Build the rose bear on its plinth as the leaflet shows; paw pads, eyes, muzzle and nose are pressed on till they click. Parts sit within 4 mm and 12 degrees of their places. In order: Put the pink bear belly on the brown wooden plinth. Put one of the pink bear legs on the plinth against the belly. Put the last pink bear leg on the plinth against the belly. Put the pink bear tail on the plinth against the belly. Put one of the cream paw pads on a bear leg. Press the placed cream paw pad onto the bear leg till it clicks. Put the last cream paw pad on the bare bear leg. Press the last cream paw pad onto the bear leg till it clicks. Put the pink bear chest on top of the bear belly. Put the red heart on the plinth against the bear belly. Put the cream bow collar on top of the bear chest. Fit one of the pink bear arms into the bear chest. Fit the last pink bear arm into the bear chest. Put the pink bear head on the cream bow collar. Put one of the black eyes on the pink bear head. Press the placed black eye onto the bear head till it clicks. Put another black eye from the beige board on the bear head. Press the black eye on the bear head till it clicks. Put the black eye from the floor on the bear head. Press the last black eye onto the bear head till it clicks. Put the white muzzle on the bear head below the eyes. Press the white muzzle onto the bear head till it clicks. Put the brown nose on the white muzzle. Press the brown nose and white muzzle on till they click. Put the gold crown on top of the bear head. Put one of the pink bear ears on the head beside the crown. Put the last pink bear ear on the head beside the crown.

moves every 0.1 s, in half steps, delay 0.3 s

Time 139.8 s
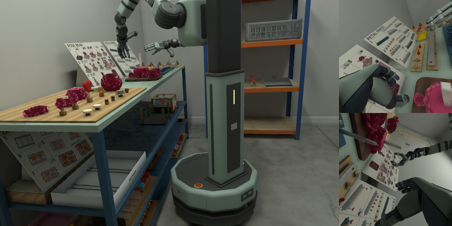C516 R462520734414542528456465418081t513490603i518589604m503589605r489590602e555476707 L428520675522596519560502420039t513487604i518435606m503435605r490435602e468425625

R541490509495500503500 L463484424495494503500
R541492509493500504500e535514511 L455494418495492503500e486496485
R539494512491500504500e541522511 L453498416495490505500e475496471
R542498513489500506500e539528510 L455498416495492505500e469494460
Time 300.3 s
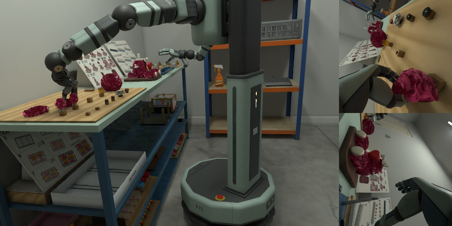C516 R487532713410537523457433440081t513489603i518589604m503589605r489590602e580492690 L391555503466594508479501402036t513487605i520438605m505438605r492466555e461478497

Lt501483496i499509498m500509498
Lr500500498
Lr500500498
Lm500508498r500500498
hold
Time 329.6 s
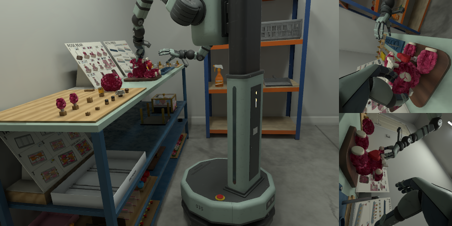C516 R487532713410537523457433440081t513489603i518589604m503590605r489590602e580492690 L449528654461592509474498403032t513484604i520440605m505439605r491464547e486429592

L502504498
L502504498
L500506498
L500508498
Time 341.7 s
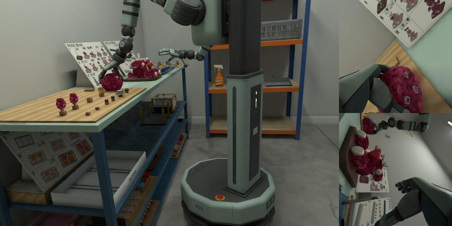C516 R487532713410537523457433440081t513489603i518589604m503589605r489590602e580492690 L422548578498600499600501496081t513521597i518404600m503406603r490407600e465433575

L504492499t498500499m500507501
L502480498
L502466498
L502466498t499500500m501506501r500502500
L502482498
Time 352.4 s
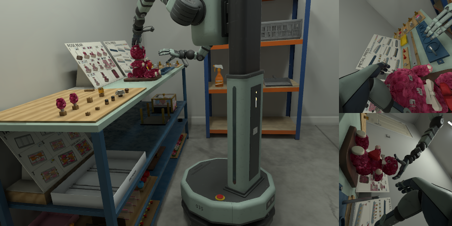C516 R487532713410537523457433440081t513489603i518589604m503589605r489590602e580492690 L449512676495600502536504407081t514531588i518390589m503389591r489389588e488431596

L489472439500504498500
R497496497 L484490418500506498500
R493492495499500496500 L484498407500506500500
R490488494498500492500 L483502405500506498500
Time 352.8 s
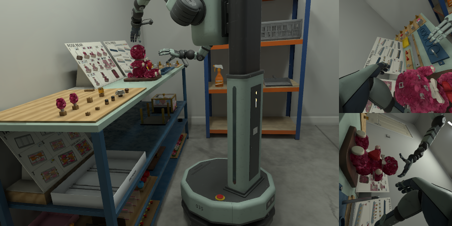C516 R487532713410537523457433440081t513489603i518589604m503590605r489590602e580491690 L448502671495600502534504406081t513532589i518390589m503389591r489389588e490424591

R489486494498502490500 L483504405500506498500
R483484496497502486500 L484506407498506498500
R479480496498500480500 L486508407498506500500
R474478495497500478500 L490512406500508500500
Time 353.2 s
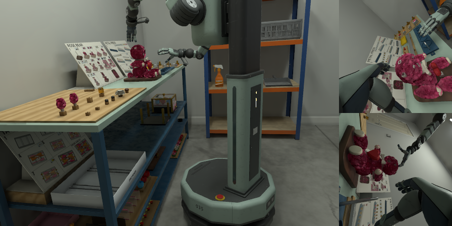C516 R485531713411541522454434441081t513489603i518589604m503589605r489590602e580489691 L445502651496600503530504405081t513531589i518390589m503389591r489389588e487416579

R472476494495502477500 L492514408500508498500
R472476494495502477500 L494518407498506498500
R472476496497502478500 L496522407498506498500
R475476497497502478500 L496524407500508498500
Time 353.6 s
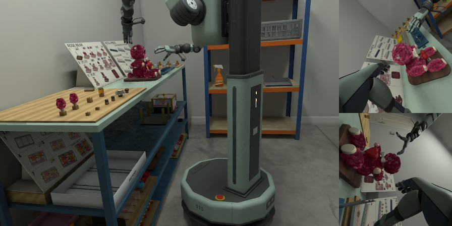C516 R480528713418554522445440443081t513489603i518589604m503590605r489590602e578478692 L442504631496600502524503403081t513531589i518390589m503389591r489389588e484411568

R475474497497502476500 L495526405500508498500
R472474496495502477500 L494524407500508498500
R472474496495502477500 L494522409498508500500
R472476496497502478500 L497524411498506500500
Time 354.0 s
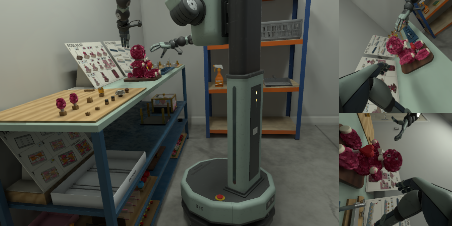C516 R475523712429568521434449445081t513489603i518589604m503590605r489590602e575466691 L441509610497600502519503402081t513531589i518390589m503389591r489389588e480410556

R472476496497502478500 L497526413498506498500
R472476494495502479500 L495528413498508498500
R472476494495502477500 L495530411500508498500
R470476494495502477500 L497530411500506498500e478520474
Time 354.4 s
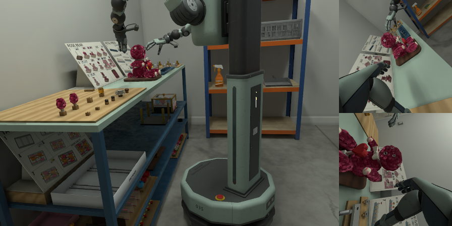C516 R469519712443580520425459448081t513489603i518589604m503590605r489590602e568458688 L440515590497600502514502401081t513531589i518390589m503389591r489389588e476411544

R470478492497502478500 L497528411498506500500e479520488
R469484490497502478500 L497528411498508500500e476524493
R468488485495502479500 L497528413500508498500e471528490
R466494477495502479500 L495528411500506498500
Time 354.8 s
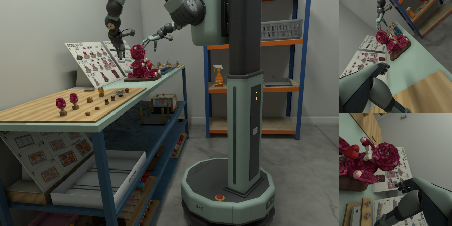C516 R462514710458589518418472450081t513489603i518589604m503590605r489590602e560453684 L439522571499600501508501400081t513531589i518390589m503389591r489389588e472415535

R463496471497502478500 L495528411498506500500
R462498467497502478500 L496530415498504500500
R466502467498502480500 L495530423
R471506463496502482500 L496530427500502500500
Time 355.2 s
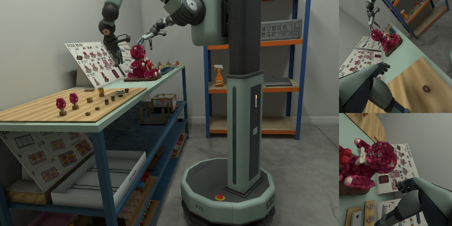C516 R455513706475595515414485452081t513489603i518589604m503590605r489590602e549455677 L438528551499600501503501400081t513531589i518390589m503389591r489389588e467421530

R482504465497500488500 L496532425
R498500480499500496500 L496532427
R507496496 L501518457
L503504487498500500500
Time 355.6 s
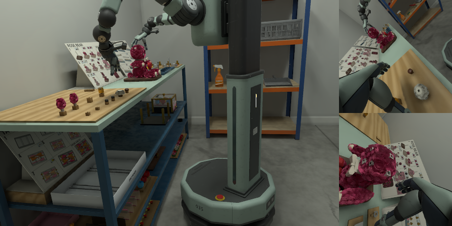C516 R447514698489599513412496453081t513489603i518589604m503590605r489590602e535467666 L437535533499600501500501400081t513531589i518390589m503389591r489389588e463428521

hold
hold
hold
hold
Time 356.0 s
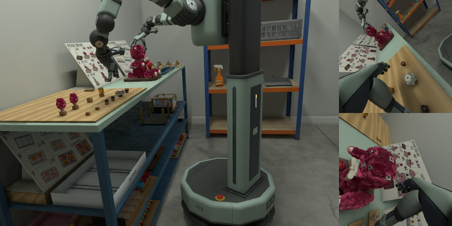C516 R447514697490599513412497453081t513489603i518589604m503590605r489590602e533469664 L436539525499600500500500400081t513531589i518390589m503389591r489389588e462433515

L504498501
L505498503
hold
hold
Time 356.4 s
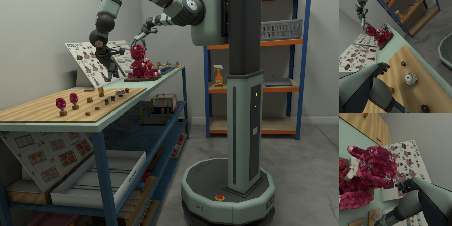C516 R447514697490599513412497453081t513489603i518589604m503590605r489590602e533469664 L436539525499600500500500400081t513531589i518390589m503389591r489389588e462434515

R505498497
hold
Li500500501
Lt500496504i500505505m500502503r500506504
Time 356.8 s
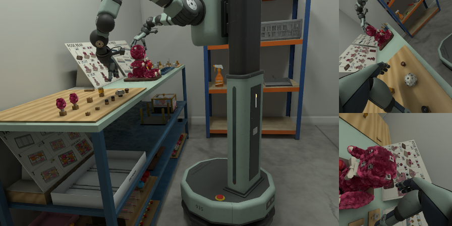C516 R447514698490599513412497453081t513489603i518589604m503590605r489590602e533469664 L436539526499600500500500400081t513531589i518390589m503389591r489389588e462433515

Lt500490509i501514511m501509508r500531510
Lt502484512i502518513m502512510r501567494
Lt500483510i502516510m502514510r502569469
Lm501514508r502545459
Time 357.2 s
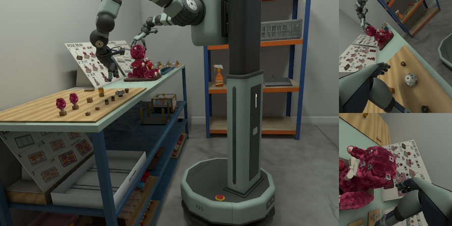C516 R447514697490599513412497453081t513489603i518589604m503590605r489590602e533470664 L436539526499600500500500400081t513530591i518392592m503390592r489392590e462433515

Lt499493503
Lr501502489
Lr501500497
R505500497e500492500 L502500500t500495501i500506501m500504500e500502500
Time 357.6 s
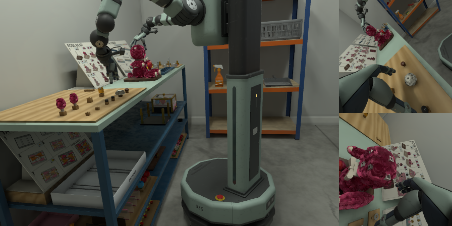C516 R447514697490599513412497453081t513489603i518589604m503590605r489590602e533470664 L436539526499600500500500400081t513513602i520410604m505407604r491466562e462433515

R507500492502502500500 L501502496t500492501i500510501m500507500r500500499
R505498487 L502506489t500490501i500512501m500510500
R507500484504502501500 L503510485t500489500i500511500m500511500
R504504481506504501500 L502514481t500489500i500511500m500511500
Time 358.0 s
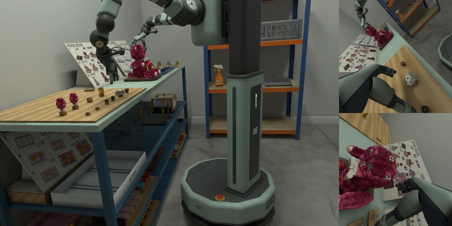C516 R447514697490599513412497453081t513489603i518589604m503590605r489590602e533469664 L436539526499600500500500400081t513508604i520414605m505412605r492466556e462433515

R503502477506504501500 L501516475t500489500i500511500m500511500
R500504473 L499518469t500489500i500511500m500511500
R498504474502502500500 L499520467t500488500i500505500m500511500
R498504474 L500520471t500496500i500505500m500505500
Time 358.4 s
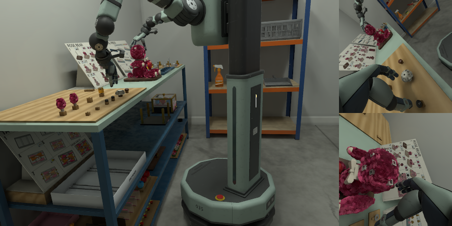C516 R447515694490598517411499455081t513489603i518589604m503590605r489590602e537458666 L436542522499600500500500400056t513495604i520428605m505425605r492466556e461436513

R499502478 L502518481t500497500i500504500m500505500
R500500484 L502514489t500501500i500501500m500501500
R501500487 L501510496t500496499i500502499m500503499r500500499
R502502489 L504508499t499500500i500501500m500501500r499500500
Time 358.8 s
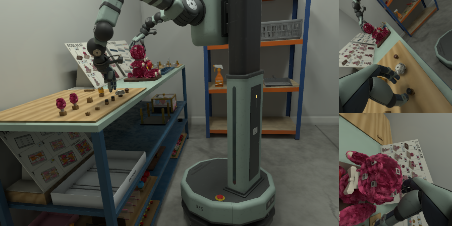C516 R446516688491598519410500456081t513489603i517589604m503590605r489590602e537453665 L435547515499600500500500400036t513485605i520437605m505436605r492466556e460442508

R504502489 L504506501i499500500m501500500r500500501
Ri502499500 Lt500497500i500502500m500501500r501500500
R505500495 L502500500t500499500i500501500m500501500r501500500
Lt500498500
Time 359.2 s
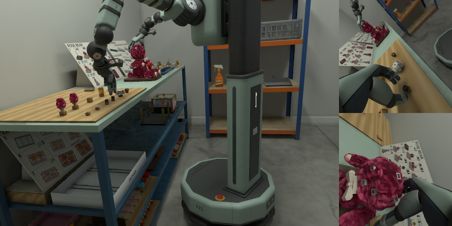C516 R445516686491598519410500457081t513489603i516590604m503590605r489590602e537452664 L435550514499600500500500400032t513483604i520439605m505438605r491466555e460444507

Ri503500501 Lt500494499i500502500m500503500r500500499
Lt500499500i500499500m500501500r499500500
Lt500501500i500499500
hold
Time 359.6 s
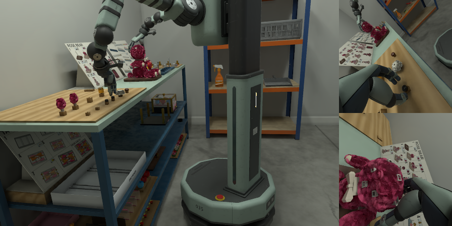C516 R445516686491598519410500457081t513489603i517589604m503590605r489590602e537452664 L435550514499600500500500400030t513482604i520440605m505439605r492466555e460445507

L504496501m500499500
Ri502498501
hold
hold
Ri503497501 L502504500t500498500i500502500m500502500
